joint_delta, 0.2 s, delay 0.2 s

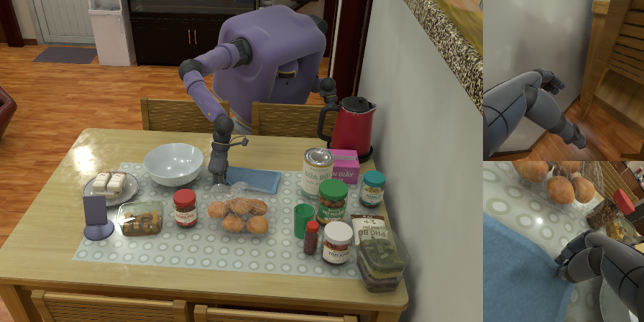R joints -40 107 32 75 81 -57 66, 536 -652 784, -10 16 -98, 48 -86 -19, 0, tips 17 31 107, 26 46 108, 7 46 108. L joints 4 10 -28 132 -1 -80 63, 418 82 665, 1 -54 -84, -92 -32 20, 83, tips 17 11 104, 26 -92 107, 7 -92 107. Torso joints 178. Camera 1559 -1418 1794, -62 52 -59, 64 77 0

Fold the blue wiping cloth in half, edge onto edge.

R504501501499501495497500t503533484i500478487m500486493
